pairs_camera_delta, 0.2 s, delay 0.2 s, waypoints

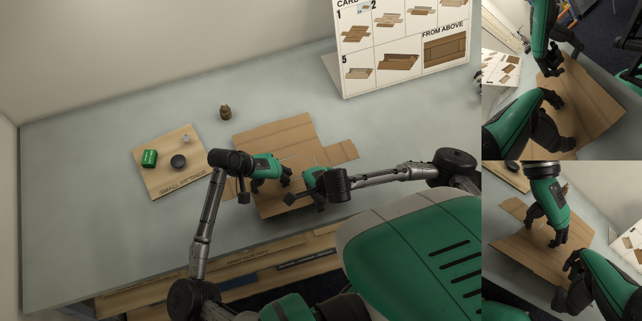R 191 99 1118, 14 61 78, -25 -74 63, 19, tips 17 23 106, 17 70 108, 6 44 74, -10 40 66, -21 39 60. L 82 71 1179, 9 47 88, -96 29 -5, 65, tips 15 -5 124, 22 -85 125, 6 -85 125, -10 -41 65, -21 -39 59. Base. Camera 1082, -10 -49 -87

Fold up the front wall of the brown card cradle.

R: position x=-4 y=-9 z=+2 rotation rx=-2.5 ry=+0.6 rz=+0.5 grip=-1 thumb thumb_x=+1 thumb_y=+1 thumb_z=+0 index index_x=+0 index_y=-1 index_z=+0 middle middle_x=+0 middle_y=+0 middle_z=+0 ring ring_x=+0 ring_y=-1 ring_z=+0 little little_x=+1 little_y=+0 little_z=+0 | L: position x=+0 y=+10 z=+16 rotation rx=-0.9 ry=+0.2 rz=+0.5 grip=-2 thumb thumb_x=+0 thumb_y=-2 thumb_z=+0 index index_x=+1 index_y=+0 index_z=+1 middle middle_x=+0 middle_y=+0 middle_z=+0 ring ring_x=+0 ring_y=+0 ring_z=+0 little little_x=+0 little_y=+0 little_z=+0 | base forward=+0 left=+0 turn_left=+0.0
